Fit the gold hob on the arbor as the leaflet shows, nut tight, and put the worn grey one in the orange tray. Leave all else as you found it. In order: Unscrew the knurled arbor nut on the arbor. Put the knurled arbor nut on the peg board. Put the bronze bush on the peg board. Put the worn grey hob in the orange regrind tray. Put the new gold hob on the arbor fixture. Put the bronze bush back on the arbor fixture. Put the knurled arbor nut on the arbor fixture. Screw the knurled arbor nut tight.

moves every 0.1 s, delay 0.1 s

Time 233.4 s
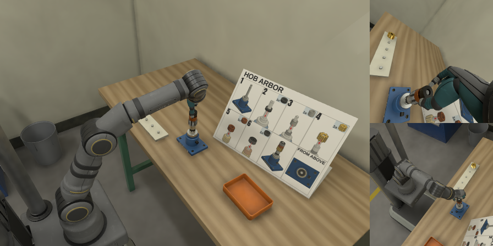C541 R513653444502600499511500599021t513515605i512561605m505538553e445631385

Rm500500505
Rm500500505
Rm500500505
Rm500499503
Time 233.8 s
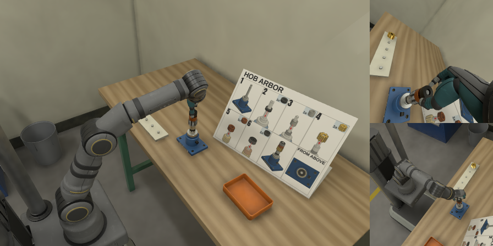C541 R513653444501600499511500599020t513516605i512561605m505537560e445631385

Rm500500502
hold
R500500500500505500500
R500500500500517500500
R500500499500529500500
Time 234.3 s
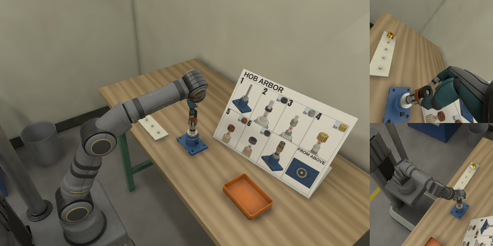C541 R513653444501600499514500599020t513516605i512562605m506537562e445631385

R500500499500537500500
R501499499500539500500
R501499500501539500500
R501499500501539500500
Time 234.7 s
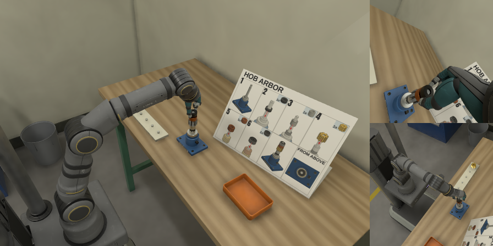C541 R513653443501600499552501585020t513516605i512562605m506537562e436627383

R500500500501540500500
R500499500500540500500
R500499500500535500500
R501499500500523500500
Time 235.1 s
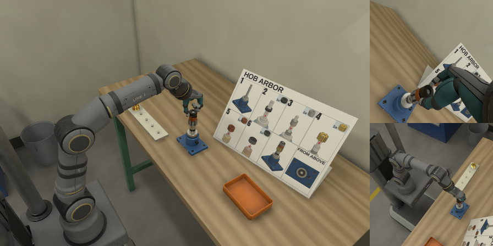C541 R513653443500600499585501553020t513516605i512562605m506537562e431626382

hold
R501500500
hold
R500500500500500500500
hold
